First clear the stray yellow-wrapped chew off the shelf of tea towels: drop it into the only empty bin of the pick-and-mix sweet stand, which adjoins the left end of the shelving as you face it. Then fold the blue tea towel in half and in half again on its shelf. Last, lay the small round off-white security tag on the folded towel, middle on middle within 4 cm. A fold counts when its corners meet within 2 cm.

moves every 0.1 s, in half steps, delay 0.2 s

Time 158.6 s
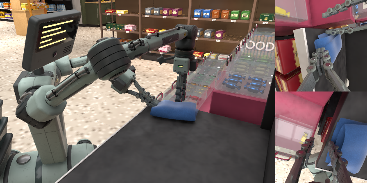C524 R540595443498600496461496408040e484539381 L514595434580552471549415482000e476574536

R486506504
R486504504503500501500e491494495
R488504503
hold
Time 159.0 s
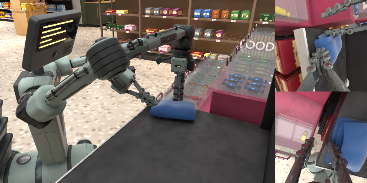C524 R537595443499600496462496408040e483538381 L514595434580552471549415482000e476574535

hold
R498504501
hold
hold
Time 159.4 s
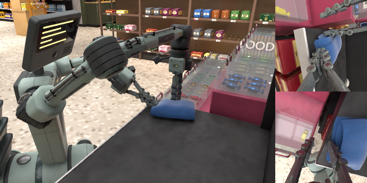C524 R536595444499600497462496408040e482538380 L514595434580553471549415482000e476574535

R506504498
R511504495
R511498495
R509488496
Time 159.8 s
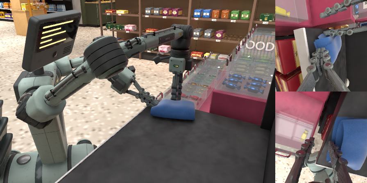C524 R537595443498600497462497408040e483538381 L514595434580553471549415482000e476574535

R506478500
R503470503
R502462506
R502458506
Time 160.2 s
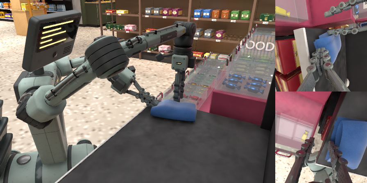C524 R538590443498600497461497408040e483537382 L514595434580553471549415482000e476574535

R501472502
hold
hold
hold
